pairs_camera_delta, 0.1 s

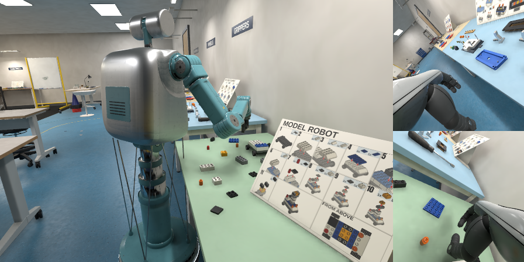R 282 8 1321, 4 96 27, 39 -26 88, 10, tips 17 28 106, 18 63 108, 6 44 74. L -283 -185 1651, 4 96 27, 3 27 -96, 75, tips 15 -2 124, 23 -92 125, 6 -92 125. Base. Camera 458, -4 -96 -27

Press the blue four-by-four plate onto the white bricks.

R: position x=-19 y=-4 z=+48 rotation rx=+0.0 ry=-4.3 rz=-1.3 grip=-1 thumb thumb_x=+0 thumb_y=+1 thumb_z=-1 index index_x=+0 index_y=+1 index_z=+0 middle middle_x=+0 middle_y=+0 middle_z=+0 | L: position x=+0 y=+0 z=+0 rotation rx=+0.0 ry=+0.0 rz=-0.1 grip=-1 thumb thumb_x=+0 thumb_y=+0 thumb_z=+0 index index_x=+0 index_y=+0 index_z=+0 middle middle_x=+0 middle_y=-1 middle_z=-1 | base forward=+0 left=+0 turn_left=+0.0
